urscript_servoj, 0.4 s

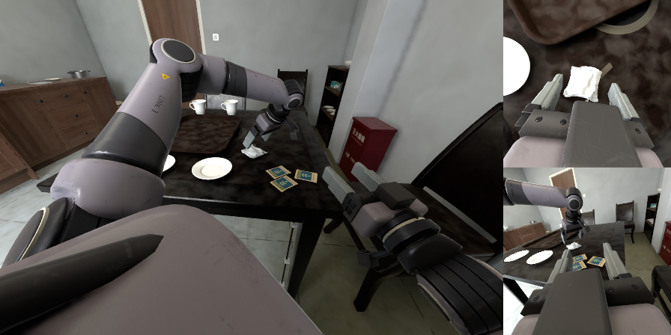R joints 54 7 -64 104 -163 26 -144, 438 179 878, 42 90 9, 91 -42 0, 60. L joints -49 137 32 76 94 -89 114, 488 519 816, -9 56 -82, 99 12 -2, 89. Torso joints 136. Camera 113 70 1080, 52 66 -55, 79 -62 0
servoj([0.9409, 0.1198, -1.1182, 1.8210, -2.8497, 0.4459, -2.5206]) # right
rq_move(93) # right
servoj([-0.8473, 2.3887, 0.5605, 1.3240, 1.6394, -1.5551, 1.9845]) # left
rq_move(14) # left
set_torso([0.136])

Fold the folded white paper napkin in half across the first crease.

servoj([-0.7599, 2.1698, 0.6423, 1.3334, 1.7479, -1.4640, 1.4849]) # left
rq_move(176) # left
